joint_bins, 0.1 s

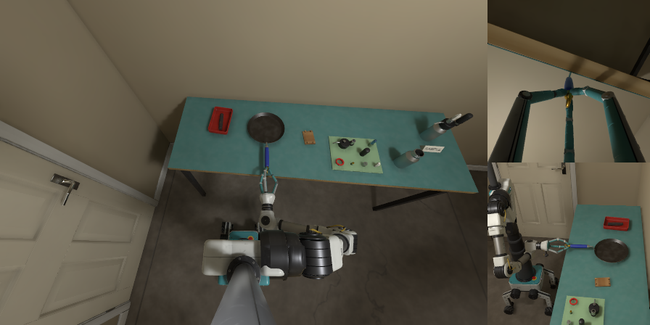R joints 9 45 -79 111 -78 -78 33, 452 -134 899, 100 -3 0, 3 98 19, 11, tips 0 -11 198, 9 4 199, -12 9 199. Torso joints 402. Base. Camera 46 -7 1904, 41 1 -91, 1 -100 0

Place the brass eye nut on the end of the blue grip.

125 127 132 128 127 131 172 10 128 128 128 128 128 128 128 128 128 128 128 128 128
